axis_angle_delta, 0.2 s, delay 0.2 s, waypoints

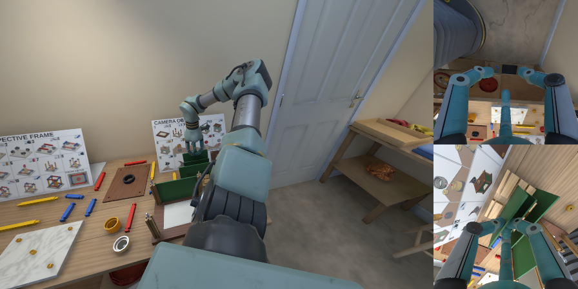R 247 -642 160, 0 0 -100, -43 90 0, 1, tips 0 -10 147, 5 5 146, -7 5 145. L 482 170 182, 0 0 -100, 50 87 0, 49, tips 0 33 147, 28 -16 146, -28 -16 147. Base. Head -80 35. Camera 40 -89 620, 14 -81 -57, -98 -17 0

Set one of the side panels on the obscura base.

right position: -0.1 0.2 9.7; rotation: 0.84 -0.54 -0.03 0.1; gripper: 0.0; thumb: 0.0 1.2 -0.6; index: -1.2 -0.9 -0.8; middle: 1.1 -0.8 -0.7
left position: 0.0 0.0 0.0; rotation: -0.63 0.52 0.57 0.6; gripper: 4.9; thumb: 0.0 0.1 0.0; index: 0.0 0.0 -0.1; middle: 0.0 0.0 0.0
base: -0.1 0.0 -0.1
head: 0.9 0.1
